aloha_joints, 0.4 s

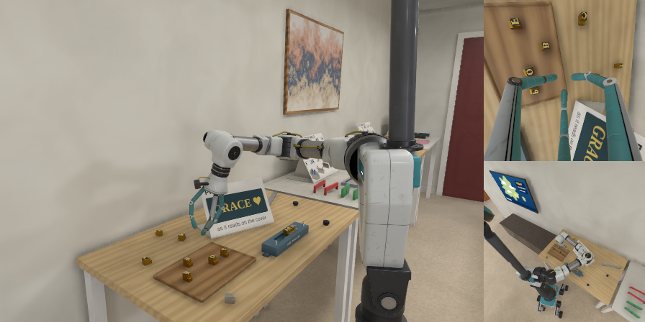R joints 85 51 -75 111 -108 89 -63, 551 -158 97, 31 2 -95, 49 -86 14, 35, tips 0 -24 199, 21 12 200, -21 11 200. Torso joints 306. Base. Camera 160 769 544, 26 -94 -21, -96 -26 0
[1.475, 0.883, -1.307, 1.942, -1.886, 1.558, -1.092, 0.20, 0.000, -0.024, 0.199, 0.021, 0.012, 0.200, -0.021, 0.011, 0.200, 0.306, 0.000, 0.000, 0.000]

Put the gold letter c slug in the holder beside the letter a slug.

[1.544, 0.496, -1.356, 1.298, -1.772, 1.616, -1.717, 0.20, 0.000, -0.023, 0.199, 0.021, 0.011, 0.199, -0.021, 0.011, 0.199, 0.306, 0.000, 0.000, 0.000]
